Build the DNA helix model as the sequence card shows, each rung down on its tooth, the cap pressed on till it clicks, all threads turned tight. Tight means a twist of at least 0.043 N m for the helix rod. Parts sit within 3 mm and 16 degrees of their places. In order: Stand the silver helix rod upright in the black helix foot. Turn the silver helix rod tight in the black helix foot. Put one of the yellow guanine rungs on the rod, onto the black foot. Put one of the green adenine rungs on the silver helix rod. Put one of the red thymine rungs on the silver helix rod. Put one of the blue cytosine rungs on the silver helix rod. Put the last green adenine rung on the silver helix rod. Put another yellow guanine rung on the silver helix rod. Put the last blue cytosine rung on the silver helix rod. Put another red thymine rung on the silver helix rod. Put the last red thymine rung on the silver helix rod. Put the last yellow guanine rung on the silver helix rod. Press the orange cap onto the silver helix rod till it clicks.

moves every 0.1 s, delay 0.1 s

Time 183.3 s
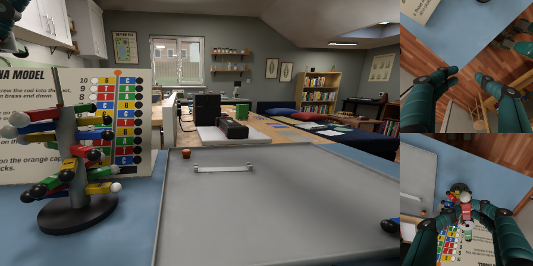C515 R443484295493599512412500453011t500485644i512513646m488513647e521417296 L383480275500600500576500435030t500524645i512477647m488477647e371444205 E476515

R501500500
R501500501
R503500510500501501500
R505501519
R507503526500500501500
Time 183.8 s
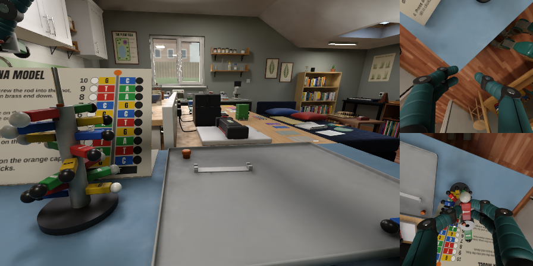C515 R443484297493599512412499453011t500485644i512513646m488513647e522418297 L383480275500600500576500435030t500524645i512477647m488477647e371444205 E476515

R508503528500500501500
R506502522
R504502514
R502504507
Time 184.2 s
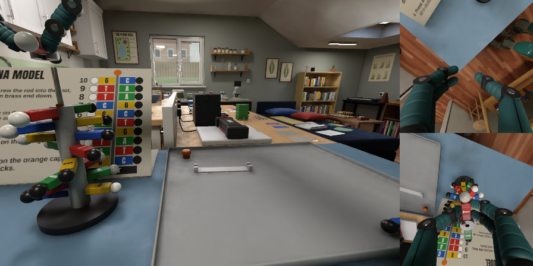C515 R446485307491599512411498454011t500485644i512513646m488513647e526420301 L383480275500600500576500435030t500524645i512477647m488477647e371444205 E476515

R500506502
R500509500t500522489m500480491
R500511499
R500508500
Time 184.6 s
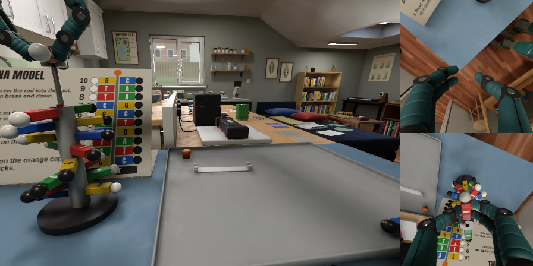C515 R446488309491599512411498454011t500485644i512513646m488513646e526421302 L383480275500600500576500435030t500524645i512477647m488477647e371444205 E476515

hold
hold
hold
R501501500
R501504500
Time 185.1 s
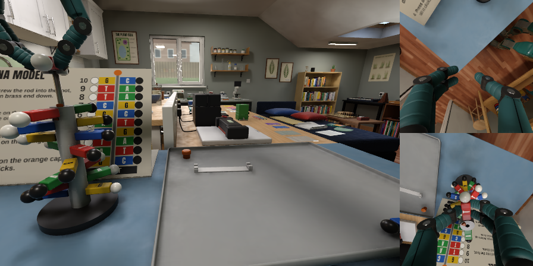C515 R446490309491599512411498454011t500485644i512513646m488513646e526422302 L383480275500600500576500435030t500524645i512477647m488477647e371444205 E476515

R500509500
R500515500
R500519500
R500520500
